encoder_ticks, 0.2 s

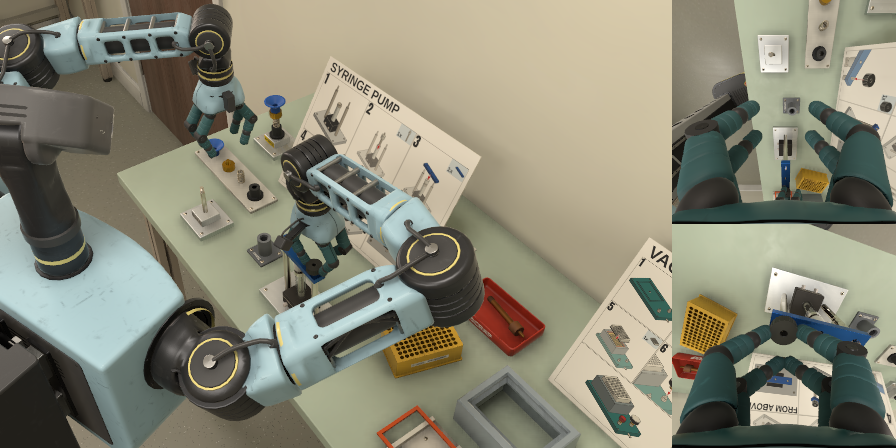R joints 114 41 -108 117 -80 80 167, 423 -122 166, 9 -1 -100, 8 100 0, 21, tips 18 -19 131, 19 19 131, -19 6 127, -19 -6 127. L joints 114 35 -100 89 -71 96 33, 497 148 251, 0 3 -100, 94 -35 -1, 49, tips 19 33 131, 19 -33 131, -19 -33 131, -19 33 131. Torso joints 755. Base. Camera -255 -612 1069, 59 40 -70, 56 -83 0
3345,2519,824,3380,1139,2958,3950,21,18,-19,131,19,19,131,-19,6,127,-19,-6,127,3350,2445,911,3066,1236,3137,2423,49,19,33,131,19,-33,131,-19,-33,131,-19,33,131,755,0,0,2048

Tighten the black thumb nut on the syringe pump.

3342,2520,830,3378,1145,2956,3919,6,18,-12,129,19,9,128,-19,3,126,-19,-3,126,3351,2446,911,3067,1236,3137,2424,50,19,33,131,19,-33,131,-19,-34,131,-19,34,131,755,0,0,2048
